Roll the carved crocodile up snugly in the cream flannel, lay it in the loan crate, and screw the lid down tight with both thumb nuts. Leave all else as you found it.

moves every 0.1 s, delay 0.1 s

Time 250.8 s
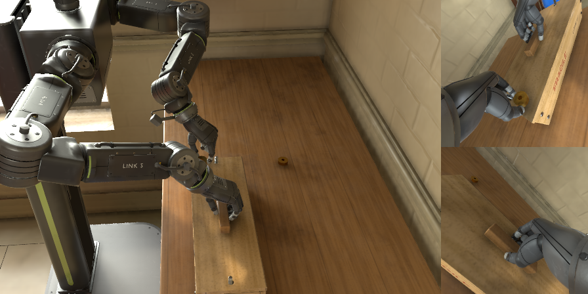C538 R499696440499600502599501517016t513524604i519553605m502553605r489552603l477552591e412625408 L487695486500600500411500546011t513476604i513444605m506463554r492465548l481465544e478638572

Le499506498
Rt500522492m501496499 L500501502500499500500e499510500
L500502501e499514501
L500503501e498516500
L499503501e498513499
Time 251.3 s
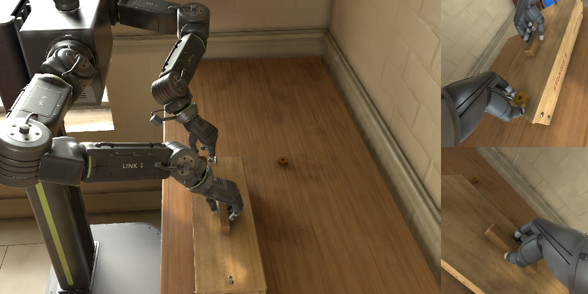C538 R499696440499600502599501517017t513524604i519553605m503553605r489552603l477552591e412626408 L487695486500600500411500545011t513476604i513444605m506463554r492465548l481465544e478642572

L499503501
L498503501
R499498501 L499499501
hold
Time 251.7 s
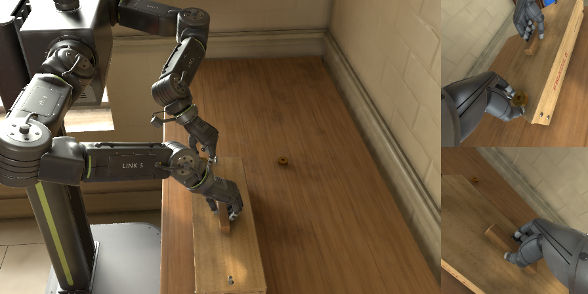C538 R499696440499600502599501517017t513524604i519553605m503553605r489552603l477552591e412625408 L487696486500600500411500545011t513476604i513444605m506463554r492465548l481465544e478644572

hold
hold
hold
hold
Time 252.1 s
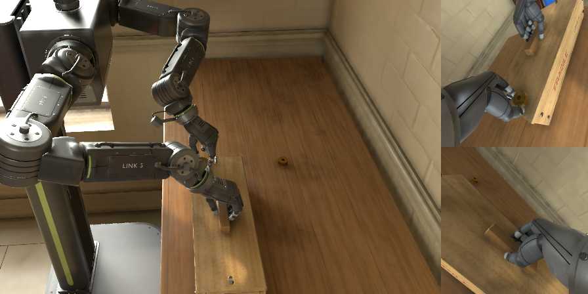C538 R499696440499600502599501517017t513524604i519553605m503553605r489552603l477552591e412625408 L487696486500600500411500545011t513476604i513444605m506463554r492465548l481465544e478644572

Lt501495499m500500501r500500501
Lt500498500i500503500
Rt499521492i498486494 Lt500501500i500499500m500500499r500500499
Li500499500m500500499r500500499
Lt500501500i500498500
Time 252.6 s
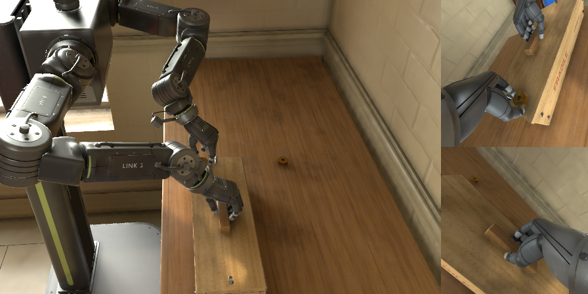C538 R499696440499600502599501517017t513524604i518553605m503553605r489552603l477552591e412625408 L487696486500600500411500545013t513478604i512443606m506463554r492465548l481465544e478644572

Rt500523492i500485494m500495498 Lt500502500i500498500
Rt501524491i500484494 Lt500504500i500496500
Lt500506500i500493500m500501504r500502502l501501502
Li500495500m500501506r500501505l501501503
Rt500524491 Lm500501506r500501505l500501502
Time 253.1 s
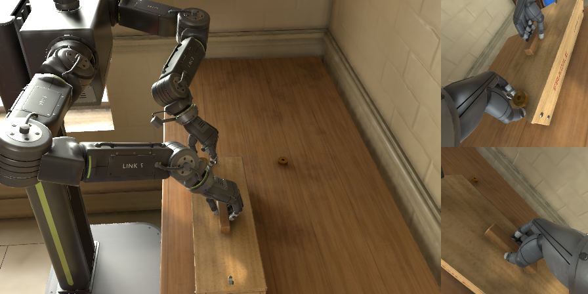C538 R499696440499600502599501517016t513524604i518553605m503553605r489552603l477552591e412625408 L487696486500600500411500545020t512483604i512437606m506464557r492466550l482466545e478644572

Rm501495498 Lt500502500m500500505l500502503
Lr500500502
Lr500500502l501501502
L498499500
L498499499r500500502l500499501
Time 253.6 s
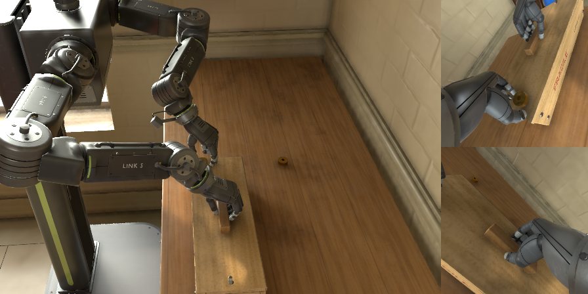C538 R499696440499600502599501517016t513524604i519553605m504553605r489552603l477552591e412625408 L487696486500600500411500545022t512485604i512436606m506464562r492466554l482468549e478644572

L498499498r500500501
L497499497
L497499497l500500501
L496499497
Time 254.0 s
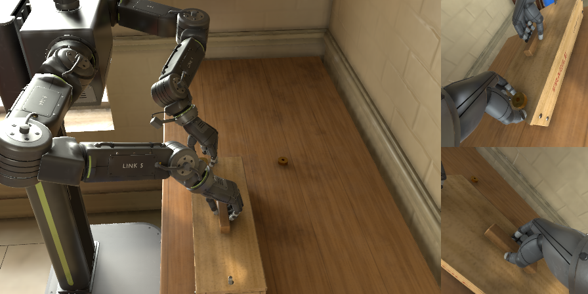C538 R499696440499600502599501517016t513524604i519553605m504553605r489552603l477552591e412625408 L486696485500600500411500545022t512485604i512436606m506464562r492466555l482467550e477644571

hold
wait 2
Lt500499500i500502499
Lt500494500i500506499
Lt500490500i500505500
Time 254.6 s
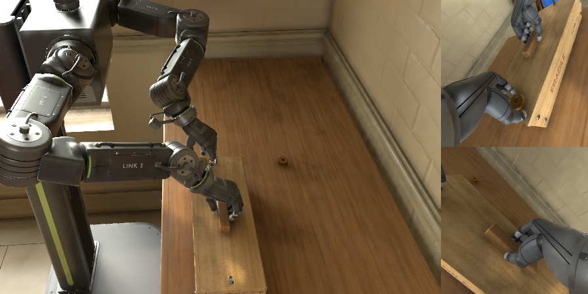C538 R499696440499600502599501517016t513524604i519553605m504553605r489552603l477552591e412625408 L486696484500600500411500545021t512484604i513437605m506464562r492466555l482467550e477644570

Lt500496500i500504500
Lt500501500i500501500
Lt501497499i501506499r500500499l500500499
Lt501491498i501510498m500500498r500500498l501500498
Lt501489497i501511497m500500497r500500497
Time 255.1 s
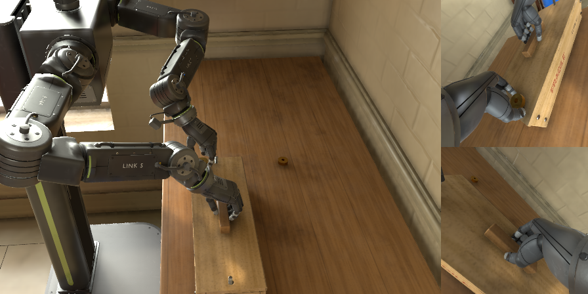C538 R499696440499600502599501517017t513524604i519553605m504553605r489552603l477552591e412625408 L486696484500600500411500545015t512480604i513441605m506464562r492466555l482467550e477644570

Ll501499498
Lt501488498i502511498m500500497r500500498l501500498
Lt501491499i502508499r500500498
Lt500495499i501504499m500500497r500500498l500500498
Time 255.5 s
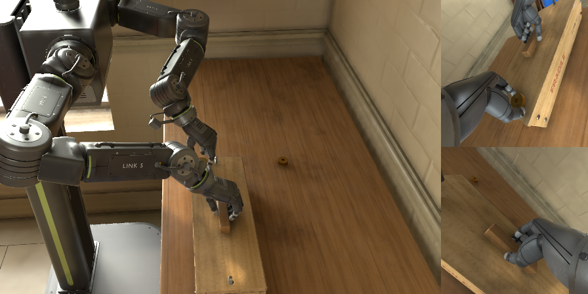C538 R499696440499600502599501517017t513524604i519553605m504553605r489552603l477552591e412625408 L486696484500600500411500545014t513479604i513442605m506464558r492466552l483467547e477644570

Lr500500498
Li500505499m500499498r500499498
Lt500495499m500499500l500499499
hold
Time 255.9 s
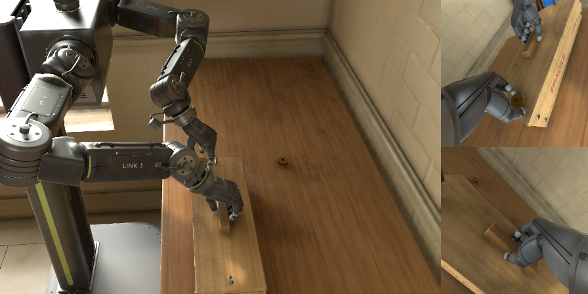C538 R499696440499600502599501517016t513524604i519553605m504553605r489552603l477552591e412625408 L486696484500600500411500545015t512480604i513441605m506463555r492466550l482467545e477644570

L499496501500501500500
Rt501524492 L499492502500502500500
L499489502
L499488502500503499500
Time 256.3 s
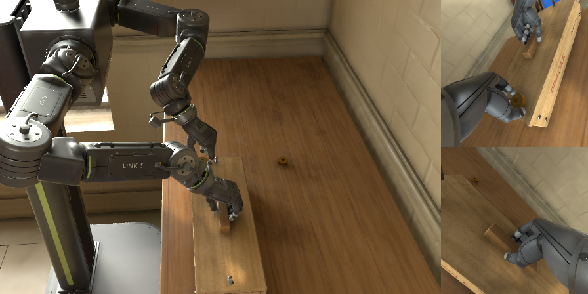C538 R499696440499600502599501517016t513524605i519553605m504553605r489552603l477552591e412625408 L486694484500600500411500547015t512480604i512441605m506463556r492466549l482466545e477643571

Rt501523492 L500488501500503499500
L502488500500504500500t501494499i501506499
Rt500521492i498485494 L504488501500505500500t501493499i501507499r499499500
L507489502500505500500t501492498i501509498m500500499r499499499
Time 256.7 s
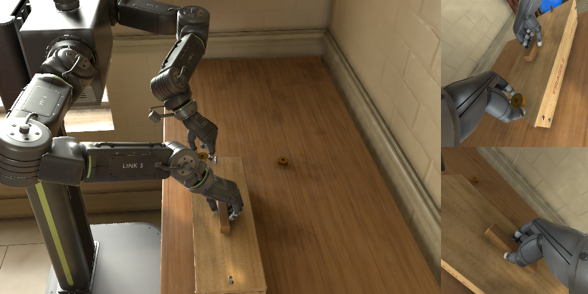C538 R499696440499600502599501517017t513524605i518553605m504553605r489552603l477552591e412625408 L487691484500600500413500550015t513479604i513441605m506463556r492465549l482466545e478641572

L509491502500505500500t500491498i501510498m500500498l500499499
Rt501522492 L511493503500505500500t500489498i501511497r500499498
Rt501523492i500484494 L512496503500504500500i502511497m500500498l500499499
L512498503499504500500l500500499
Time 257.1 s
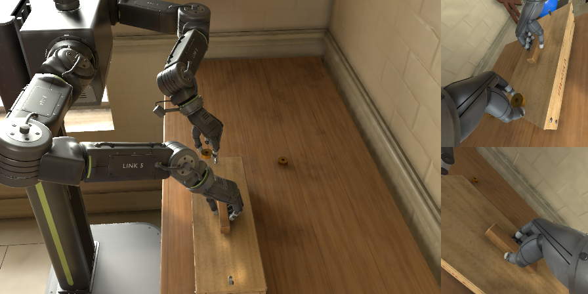C538 R500696440499600502599501517017t513524605i517553605m504553605r489552603l477552591e412625408 L490688485500600500416500555014t512479604i512442605m506463554r491464548l482465544e478640574

L511500504t501488497i502512497
L510501505500502499500i501511497e501498505
L508502506500502499500e501498504
L506502505
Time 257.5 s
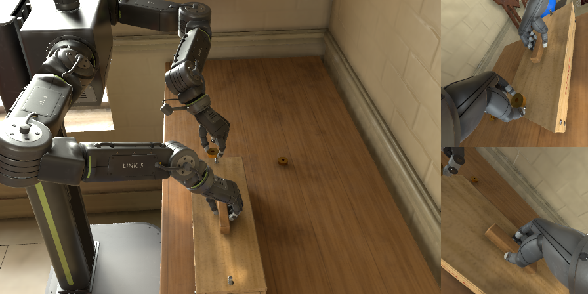C538 R500696440499600502599501517016t513524605i517553605m504553605r489552603l477552591e412625408 L494689486500600500418500557014t512479604i512443605m506463553r492464547l482465543e479640576

hold
L501500502
hold
hold
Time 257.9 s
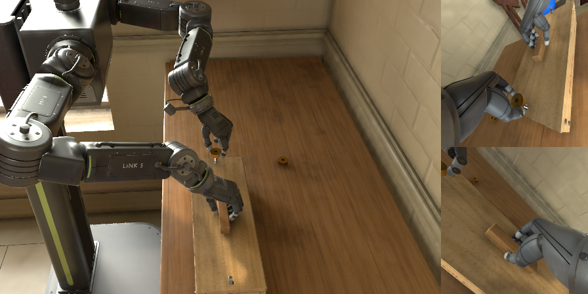C538 R499696440499600502599501517016t513524605i517553605m504553605r489552603l477552591e412625408 L495689486501600500418501558014t512479604i512443605m506463553r492464547l482465543e479640576

hold
L499499502
L499499503
L499499504
L499499504
L499500504
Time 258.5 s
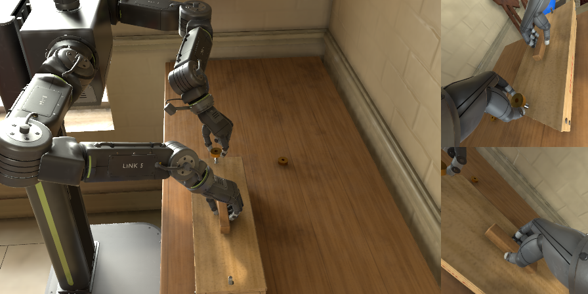C538 R499696440499600502599501517016t513524605i517553605m504553605r489552603l477552591e412625408 L495689487501600500418501558014t512479604i512443605m506463553r492464547l482465543e479640577

L499501503
L499502502
hold
L499502501
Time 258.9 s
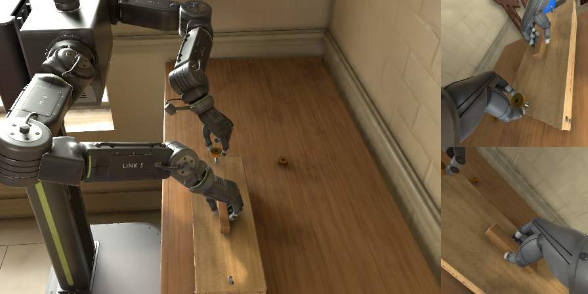C538 R499696440499600502599501517016t513524605i517553605m504553605r489552603l477552591e412625408 L496690487501600500418501558014t512479604i512443605m506463553r492464547l482465543e479640577

L499502501
L499502501
L499502501
L499502501
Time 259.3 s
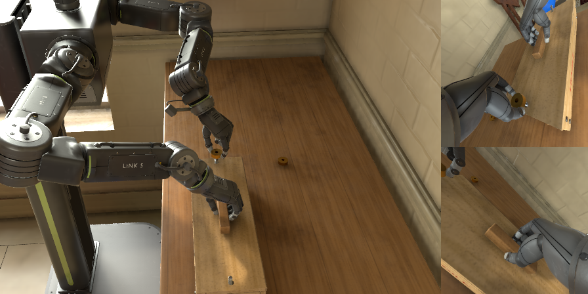C538 R499696440499600502599501517016t513524605i517553605m504553605r489552603l477552591e412625408 L496691487501600500418501558014t512479604i512442605m506463553r492464547l482465543e479641577

L499503501
L498503501
L498503501
L498502501
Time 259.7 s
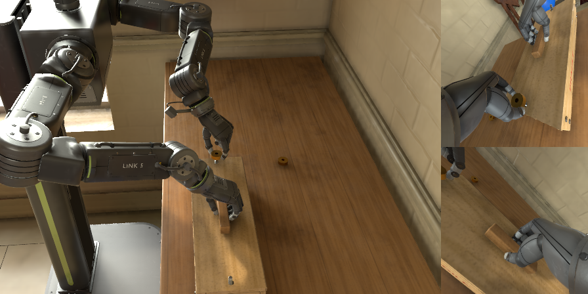C538 R499696440499600502599501517016t513524605i517553605m504553605r489552603l477552591e412625408 L496692487501600500418501558014t512479604i512442605m506463553r492464547l482465543e479641577

L498502502
hold
hold
hold
